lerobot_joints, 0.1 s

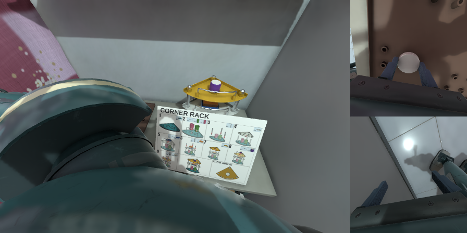R joints -13 24 -42 30 -125 8 -40, 32 -377 443, 1 -3 -100, -53 85 -3, 110. L joints 84 134 -124 111 -101 53 -67, 63 566 851, 0 0 -100, 73 68 0, 51. Torso joints 459. Base. Head 52 46. Camera 79 63 1388, 43 55 -72, 78 -62 0
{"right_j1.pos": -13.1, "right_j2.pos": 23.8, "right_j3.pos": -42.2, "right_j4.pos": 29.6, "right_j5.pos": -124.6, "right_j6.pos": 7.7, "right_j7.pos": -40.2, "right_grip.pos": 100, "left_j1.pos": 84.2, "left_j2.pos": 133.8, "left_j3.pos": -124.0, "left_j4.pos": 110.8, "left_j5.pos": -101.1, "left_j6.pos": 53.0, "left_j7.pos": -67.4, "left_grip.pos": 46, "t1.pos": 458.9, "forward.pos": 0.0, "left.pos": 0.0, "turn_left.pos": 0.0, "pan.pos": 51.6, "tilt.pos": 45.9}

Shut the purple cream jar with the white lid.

{"right_j1.pos": -13.0, "right_j2.pos": 23.8, "right_j3.pos": -42.4, "right_j4.pos": 29.4, "right_j5.pos": -124.4, "right_j6.pos": 7.7, "right_j7.pos": -40.3, "right_grip.pos": 100, "left_j1.pos": 81.7, "left_j2.pos": 134.4, "left_j3.pos": -115.6, "left_j4.pos": 113.3, "left_j5.pos": -97.5, "left_j6.pos": 58.8, "left_j7.pos": -67.3, "left_grip.pos": 40, "t1.pos": 459.2, "forward.pos": 0.1, "left.pos": 0.0, "turn_left.pos": 0.0, "pan.pos": 51.6, "tilt.pos": 45.9}
